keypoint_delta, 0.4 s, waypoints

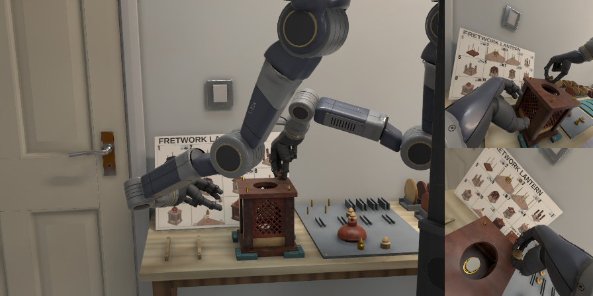R 156 396 1468, 0 100 0, -28 0 96, 17, tips 15 30 124, 25 60 125, 6 64 125, -10 43 56, -22 42 51. L -26 437 1368, 86 49 14, 3 22 -98, 51, tips 15 -14 125, 24 -80 126, 6 -80 126, -10 -40 66, -21 -39 59. Base. Camera 581, -1 21 98, 100 3 0

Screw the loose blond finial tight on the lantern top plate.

R500501501502499489497499509t500494500i500507500m500505500r500500500l500500500 L500500500500501496500499505t500500500i500500500m500500500r500500500l500500500 B500500500
